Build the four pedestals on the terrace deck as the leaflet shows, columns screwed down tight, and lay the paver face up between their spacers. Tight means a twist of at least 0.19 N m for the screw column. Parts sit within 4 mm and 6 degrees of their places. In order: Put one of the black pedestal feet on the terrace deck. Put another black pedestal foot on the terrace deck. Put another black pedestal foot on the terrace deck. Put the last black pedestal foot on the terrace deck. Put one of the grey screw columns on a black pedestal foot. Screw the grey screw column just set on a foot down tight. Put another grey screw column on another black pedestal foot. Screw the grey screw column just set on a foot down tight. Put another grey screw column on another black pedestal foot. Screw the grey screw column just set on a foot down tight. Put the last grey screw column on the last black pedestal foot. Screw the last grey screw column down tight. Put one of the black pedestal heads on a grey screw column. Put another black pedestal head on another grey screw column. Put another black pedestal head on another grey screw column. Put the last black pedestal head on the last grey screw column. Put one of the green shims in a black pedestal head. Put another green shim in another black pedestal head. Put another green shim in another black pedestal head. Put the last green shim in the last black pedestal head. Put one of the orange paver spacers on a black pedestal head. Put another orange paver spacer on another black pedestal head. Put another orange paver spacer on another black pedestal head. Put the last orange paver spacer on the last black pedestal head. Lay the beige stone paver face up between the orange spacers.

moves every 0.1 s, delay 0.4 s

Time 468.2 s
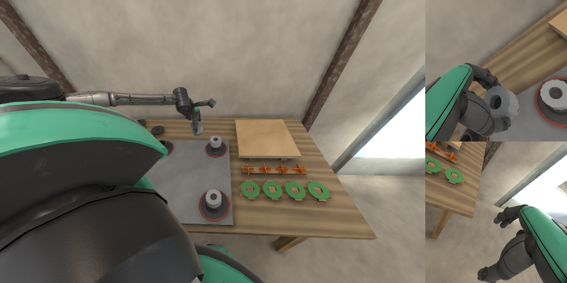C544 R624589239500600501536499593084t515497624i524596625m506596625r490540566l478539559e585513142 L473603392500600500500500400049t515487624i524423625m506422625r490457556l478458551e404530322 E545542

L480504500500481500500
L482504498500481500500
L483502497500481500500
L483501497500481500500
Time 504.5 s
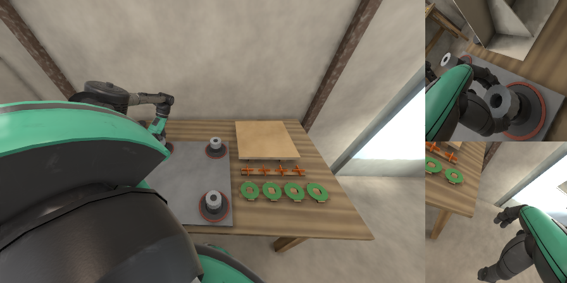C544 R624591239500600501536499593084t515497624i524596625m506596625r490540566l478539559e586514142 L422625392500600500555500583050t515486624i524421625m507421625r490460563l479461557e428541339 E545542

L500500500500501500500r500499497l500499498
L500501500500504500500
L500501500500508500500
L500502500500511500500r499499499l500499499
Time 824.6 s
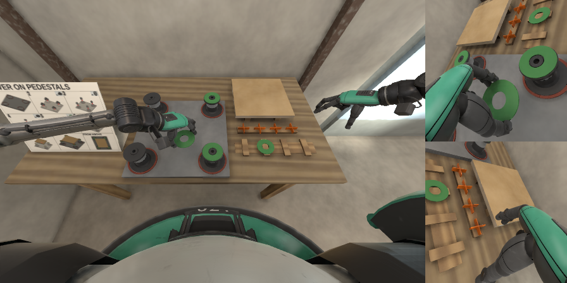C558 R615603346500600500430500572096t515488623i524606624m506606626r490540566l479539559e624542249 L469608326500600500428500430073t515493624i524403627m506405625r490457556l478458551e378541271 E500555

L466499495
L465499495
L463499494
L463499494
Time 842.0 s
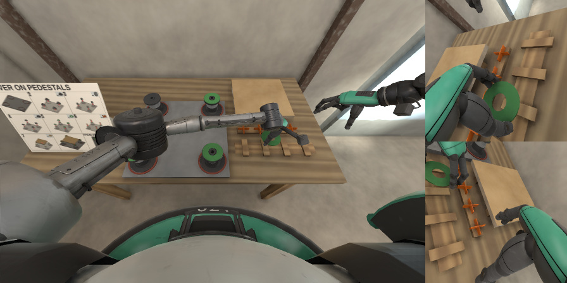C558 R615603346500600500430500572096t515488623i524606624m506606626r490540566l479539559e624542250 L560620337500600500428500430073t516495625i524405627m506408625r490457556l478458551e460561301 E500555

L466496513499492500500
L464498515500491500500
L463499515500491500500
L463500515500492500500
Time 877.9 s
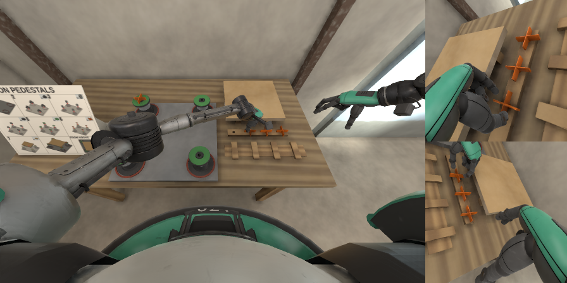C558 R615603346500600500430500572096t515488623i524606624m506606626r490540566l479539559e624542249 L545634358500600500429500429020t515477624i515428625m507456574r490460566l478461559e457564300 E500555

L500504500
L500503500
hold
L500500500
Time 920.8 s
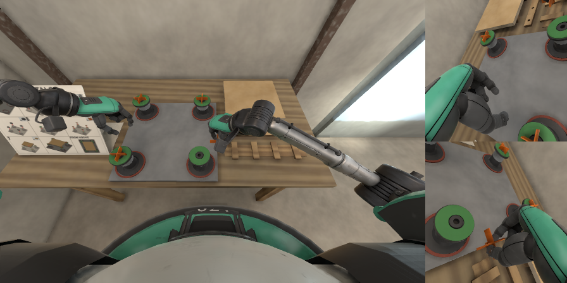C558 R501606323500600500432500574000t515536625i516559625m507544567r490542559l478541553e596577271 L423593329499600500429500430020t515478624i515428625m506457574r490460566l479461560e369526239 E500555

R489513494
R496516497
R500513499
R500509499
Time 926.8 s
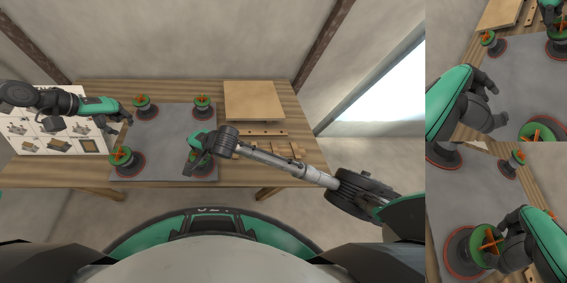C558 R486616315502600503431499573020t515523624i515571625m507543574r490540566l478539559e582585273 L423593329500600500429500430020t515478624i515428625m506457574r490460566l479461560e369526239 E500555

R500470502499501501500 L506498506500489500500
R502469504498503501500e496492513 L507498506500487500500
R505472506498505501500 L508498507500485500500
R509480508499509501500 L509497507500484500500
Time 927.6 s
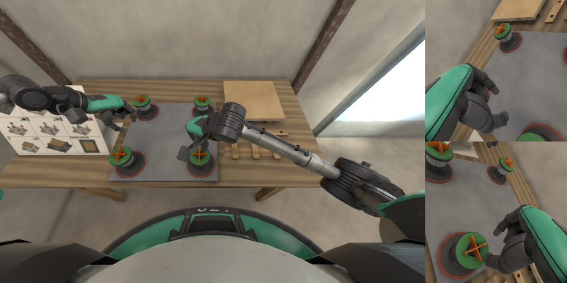C558 R487599317500600500435500576020t515523624i515571625m507543574r490540566l478539559e580582279 L426593332500600500448500414020t515478624i515428625m506457574r490460566l479461560e369527242 E500555

R517498514500517499500 L509498509500483500500
R517499513500517499500 L508498509500483500500
R517499513500517500500 L508498509500484500500
R518498513500517500500 L508497508500484500500
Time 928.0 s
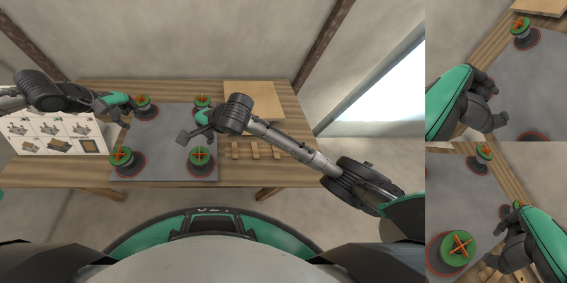C558 R493596322499600500453500588020t515523624i515571625m507543574r490540566l478539559e581582278 L430591336500600500470500405020t515478624i515428625m506457574r490460566l479461560e370529246 E500555

R517498514500517499500 L508497508501483500500
R516498514500517499500 L508497508501483501500e508508523
R516498514500517500500 L508498508500484501500
R517498514500517500500 L508497508500484500500
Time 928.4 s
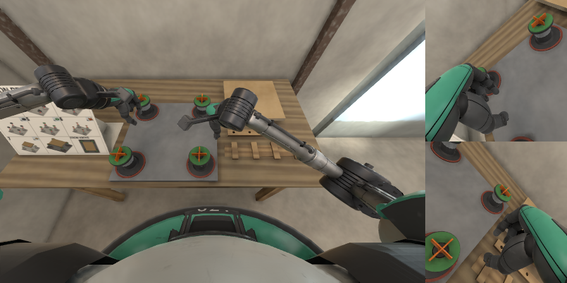C558 R501595327499600500477500597020t515523624i515571625m507543574r490540566l478539559e580582278 L433591339500600500494500400020t515478624i515428625m506457574r490460566l479461560e371534254 E500555

R518499514500517500500 L508498508499484500500
R518498514501517500500e498499506 L508498509499485499500
R517498513500516500500 L507499510498485497500e511506522
R515499513498515501500 L506500510497486495500
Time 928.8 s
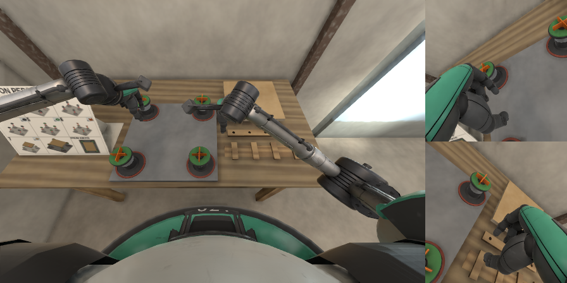C558 R508595333500600500502500600020t515523624i515571625m507543574r490540566l478539559e579583278 L437590343500600501519501402020t515478624i515428625m506457574r490460566l479461560e375538264 E500555

R512499513497515504500 L506500511496487493500
R509500513496514506500 L505502511495488491500
R506501512494513508500 L504503511495488490500
R505501512494512509500 L504502512495488490500
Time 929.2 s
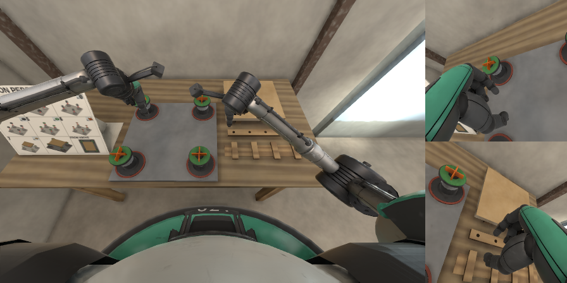C558 R516594339499600500527500596020t515523624i515571625m507543574r490540566l478539559e578582280 L440589346503600499541498409020t515478624i515428625m506457574r490460566l479461560e379541273 E500555

R505501512494512510500 L504502512495488490500
R506500512494512510500 L504503512495489490500
R507500511494512510500 L504504512495489490500
R507501511494512510500 L503503512495488490500
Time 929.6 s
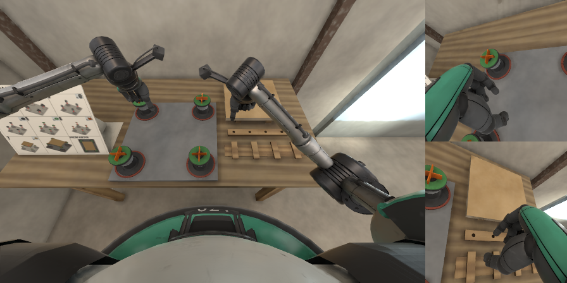C558 R519594344490599494546510588020t515523624i515571625m507543574r490540566l478539559e575583281 L443589351516599494556486419020t515478624i515428625m506457574r490460566l479461560e383543278 E500555

R507502512494513509500 L503502512495488490500
R506502512494513509500 L504502512496488491500
R506501512494512510500 L505502512496488491500
R506501512494512510500e495497503 L504503511495488490500
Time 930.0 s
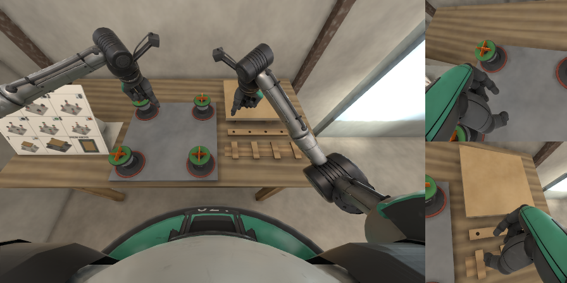C558 R521594349473596489558525577020t515523624i515571625m507543574r490540566l478539559e571583281 L445590356531594490566471431020t515478624i515428625m506457574r490460566l479461560e386545282 E500555

R506502511494512509500e500494505 L504503511495488490500
R505502511494512509500e503494506 L504503511495488490500
R506502511494513510500 L505504510495488490500
R506501511494513510500e502495505 L505503510495488490500
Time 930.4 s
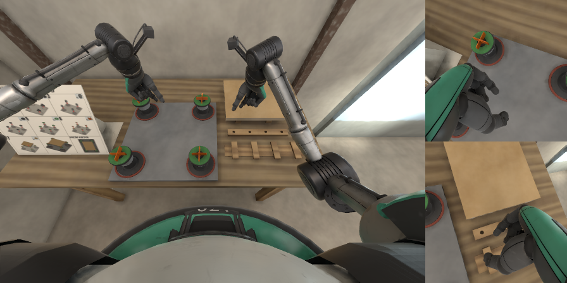C558 R523594354457589486566541562020t515523624i515571625m507543574r490540566l478539559e567584282 L447591361546588491572456446020t515478624i515428625m506457574r490460566l479461560e390547285 E500555

R505501511494512510500e505493505 L505503510495488490500
R506502511494512510500 L505503510496488490500
R506503511494512510500e502496504 L505504510496488490500
R506502511494512510500e505494505 L504503510495488490500
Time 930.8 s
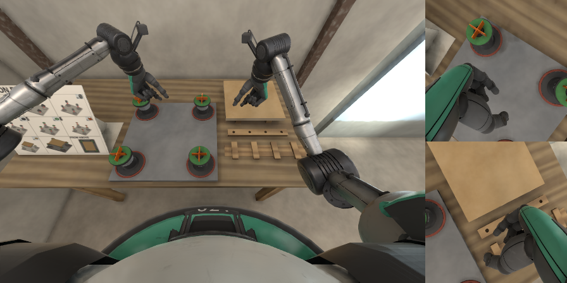C558 R525595359443581488569556545020t515523624i515571625m507543574r490540566l478539559e567582285 L450593366560579493573442463020t515478624i515428625m506457574r490460566l479461560e393549288 E500555

R507500511494513509500 L504503511495488490500
R507501510494513509500 L504503510495489491500
R505502510494512510500 L505503509495489491500
R504501509495510509500e503497503 L504503509496490492500
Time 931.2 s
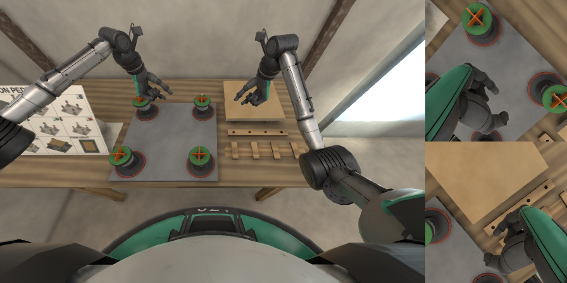C558 R527596364429570492566570527020t515523624i515571625m507543574r490540566l478539559e568580287 L452594371572569500568429481020t515478624i515428625m506457574r490460566l479461560e396551290 E500555

R503500507495509507500e508495503 L504503508497491492500
R504501506496508506500 L503502506498493494500
R503500505497506505500 L503501505498494496500
R502500503498504503500 L502501503498496497500
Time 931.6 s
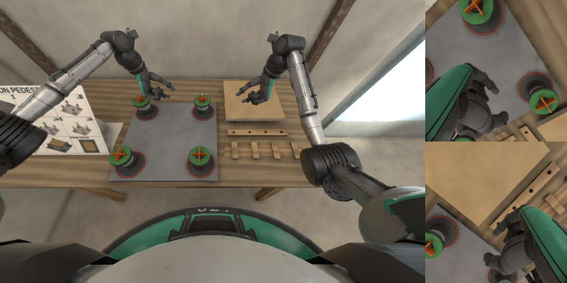C558 R529596369419559500559580508020t515523624i515571625m507543574r490540566l478539559e568578288 L454595376580559508559419498020t515478624i515428625m506457574r490460566l479461560e399553292 E500555

L501500502499498498500
R501500500500501501500
R500500500
hold
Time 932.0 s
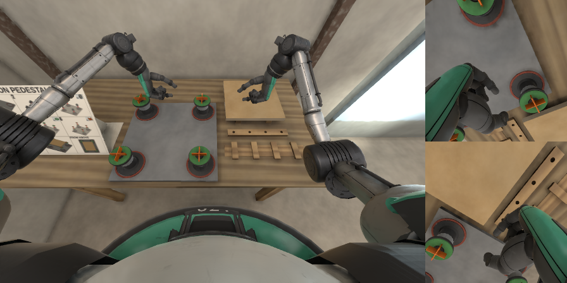C558 R530596372414551507551586497020t515523624i515571625m507543574r490540566l478539559e569577289 L456596379584552515551414507020t515478624i515428625m506457574r490460566l479461560e401555292 E500555

hold
Le497496500
Le495490501
Le493484501
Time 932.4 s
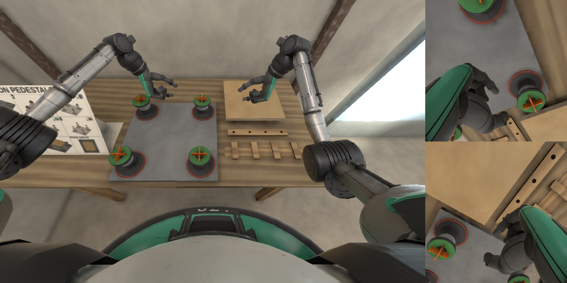C558 R531596373414550508550587495020t515523624i515571625m507543574r490540566l478539559e569577289 L457596379585550516550414509020t515478624i515428625m506457574r490460566l479461560e402555293 E500555

Le493481502
Le493481502
L500500499e495481502
Le496481502
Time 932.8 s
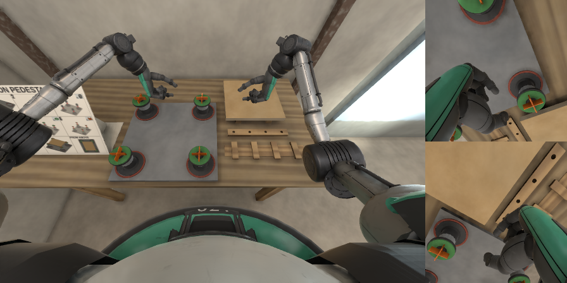C558 R531596373414550508550587495020t515523624i515571625m507543574r490540566l478539559e569577289 L457596379585550516550414509020t515478624i515428625m506457574r490460566l479461560e401553293 E500555

Le497481503
Le498483503
hold
hold
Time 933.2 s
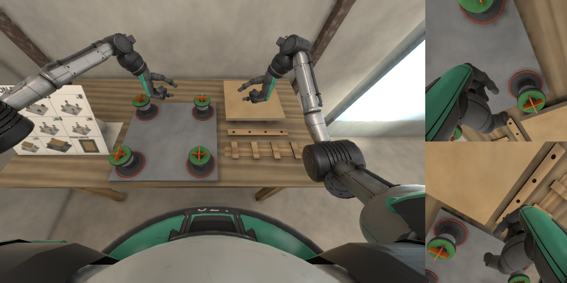C558 R531596373414550508550587495020t515523624i515571625m507543574r490540566l478539559e569577289 L457596379585550516550414509020t515478624i515428625m506457574r490460566l479461560e398545294 E500555

hold
hold
hold
Re513494500
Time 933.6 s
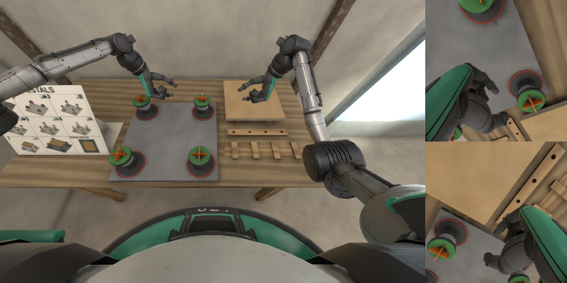C558 R531596373414550508550587495020t515523624i515571625m507543574r490540566l478539559e569577289 L456596379585550516550414509020t515478624i515428625m506457574r490460566l479461560e397538295 E500555

Re526488501
Re530485502
Re529483502
Re527480502
Re525478503
Re522477503
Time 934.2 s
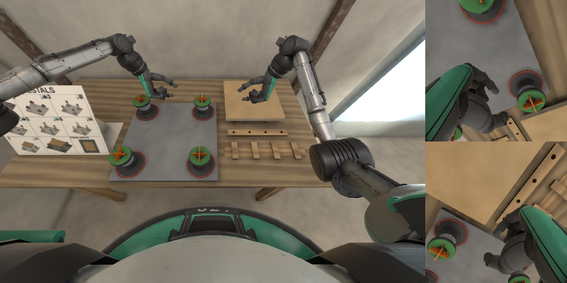C558 R531596373414550508550587495020t515523624i515571625m507543574r490540566l478539559e574575289 L457596379585550516550414509020t515478624i515428625m506457574r490460566l479461560e397539295 E500555

Re520476503
Re518475504
Re516475504
Re513475504
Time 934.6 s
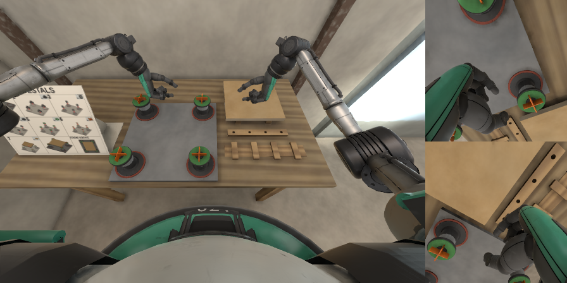C558 R531597373414550508550587495020t515523624i515571625m507543574r490540566l478539559e586567290 L456596379585550516550414509020t515478624i515428625m506457574r490460566l479461560e397539295 E500555

Re511474504
Re508474504
Re505480503
hold
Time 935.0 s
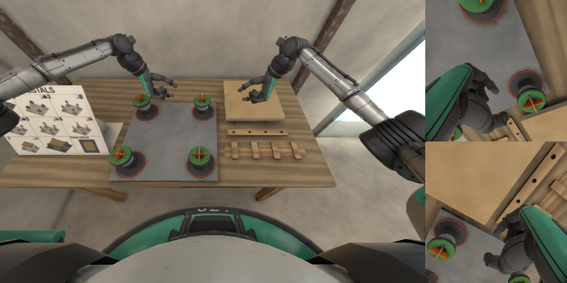C558 R531597373414550508550587495020t515523624i515571625m507543574r490540566l478539559e593556292 L457596379585551516550414509020t515478624i515428625m506457574r490460566l479461560e397539295 E500555

hold
hold
hold
hold
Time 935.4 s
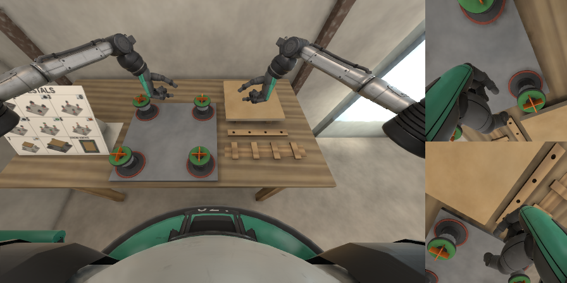C558 R531597373414550508550587495020t515523624i515571625m507543574r490540566l478539559e597546293 L457596379585550516550414509020t515478624i515428625m506457574r490460566l479461560e397539295 E500555

Re501501501 L500499500e498500500
R500499500
Re503505501 L500499500e497504500
Re503506501 Le496506500
R500500499e503510502 L500500499e496509500
